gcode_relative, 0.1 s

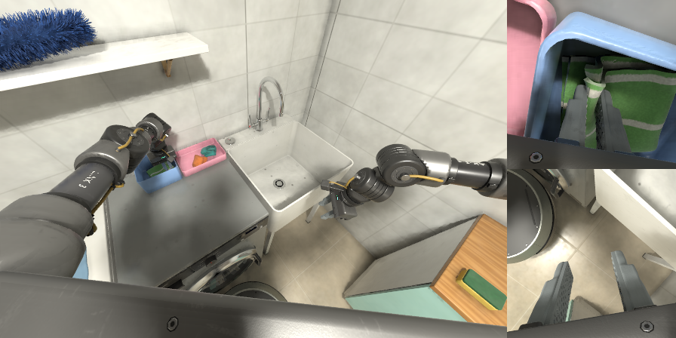R 432 -224 436, 10 28 -95, 99 1 11, 40. L 645 488 346, 1 8 -100, -69 73 5, 10. Base. Head 5 50. Camera 127 7 1006, 64 6 -77, 9 -100 0

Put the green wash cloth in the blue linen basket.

T2 G91 G1 X0.6 Y1.0 Z-1.0 A0.4 B-0.6 C0.0 S8.2
